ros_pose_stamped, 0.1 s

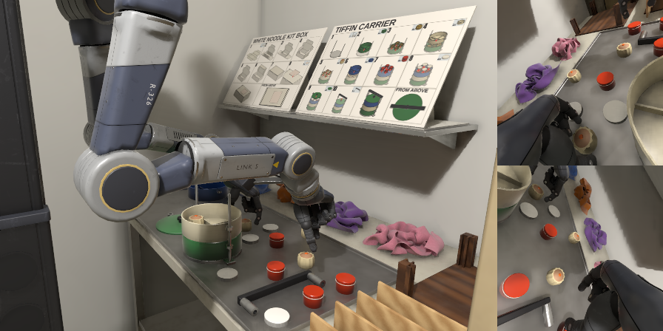R 421 -158 902, 16 -20 -97, 77 64 0, 29, tips 15 16 124, 15 77 125, 7 44 74, -10 40 66, -21 39 60. L 446 154 835, -11 -14 -98, -77 64 0, 34, tips 15 -13 125, 15 -80 125, 6 -43 74, -10 -40 66, -21 -39 59. Base. Camera -103 -690 1240, 54 81 -23, 83 -55 0
right_pose: {position: {x: 0.4214, y: -0.1583, z: 0.9017}, orientation: {x: 0.418, y: 0.899, z: -0.056, w: 0.116}}
right_gripper: {position: 0.0293}
right_thumb: {thumb_x: 0.0149, thumb_y: 0.0160, thumb_z: 0.1245}
right_index: {index_x: 0.0148, index_y: 0.0769, index_z: 0.1254}
right_middle: {middle_x: 0.0066, middle_y: 0.0438, middle_z: 0.0743}
right_ring: {ring_x: -0.0098, ring_y: 0.0399, ring_z: 0.0662}
right_little: {little_x: -0.0209, little_y: 0.0389, little_z: 0.0600}
left_pose: {position: {x: 0.4462, y: 0.1536, z: 0.8345}, orientation: {x: 0.422, y: -0.902, z: 0.040, w: 0.082}}
left_gripper: {position: 0.0341}
left_thumb: {thumb_x: 0.0151, thumb_y: -0.0128, thumb_z: 0.1246}
left_index: {index_x: 0.0153, index_y: -0.0805, index_z: 0.1251}
left_middle: {middle_x: 0.0057, middle_y: -0.0433, middle_z: 0.0741}
left_ring: {ring_x: -0.0096, ring_y: -0.0401, ring_z: 0.0658}
left_little: {little_x: -0.0210, little_y: -0.0392, little_z: 0.0594}
base: {forward: 0.0000, left: 0.0000, turn_left: 0.000}

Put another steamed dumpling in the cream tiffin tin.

right_pose: {position: {x: 0.4213, y: -0.1584, z: 0.9017}, orientation: {x: 0.418, y: 0.899, z: -0.056, w: 0.116}}
right_thumb: {thumb_x: 0.0150, thumb_y: 0.0153, thumb_z: 0.1245}
right_index: {index_x: 0.0148, index_y: 0.0766, index_z: 0.1254}
right_middle: {middle_x: 0.0066, middle_y: 0.0439, middle_z: 0.0737}
right_ring: {ring_x: -0.0098, ring_y: 0.0399, ring_z: 0.0656}
right_little: {little_x: -0.0206, little_y: 0.0390, little_z: 0.0601}
left_pose: {position: {x: 0.4463, y: 0.1543, z: 0.8289}, orientation: {x: 0.423, y: -0.902, z: 0.040, w: 0.080}}
left_gripper: {position: 0.0343}
left_thumb: {thumb_x: 0.0151, thumb_y: -0.0126, thumb_z: 0.1246}
left_index: {index_x: 0.0153, index_y: -0.0806, index_z: 0.1251}
left_middle: {middle_x: 0.0062, middle_y: -0.0429, middle_z: 0.0738}
left_ring: {ring_x: -0.0097, ring_y: -0.0400, ring_z: 0.0657}
left_little: {little_x: -0.0216, little_y: -0.0392, little_z: 0.0595}
base: {forward: -0.0002, left: 0.0002, turn_left: 0.000}
